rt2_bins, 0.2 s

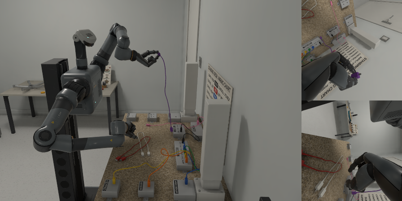R 363 -138 142, 60 38 -71, -37 91 18, 11, tips 17 27 123, 25 66 125, 6 44 75, -13 40 66. L 495 62 581, 91 18 37, -33 -23 92, 4, tips 17 -31 124, 24 -58 125, 6 -45 64, -14 -43 56. Base. Camera 497 -1399 808, -3 94 -34, 100 3 0

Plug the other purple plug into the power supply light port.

0 136 150 124 139 106 123 225 128 128 128 128 128 128 128 128 128 128 128 128 128 128 129 128 128 128 255 128 128 128 128 128 128 128 128 128 128 128 128 128 128 128
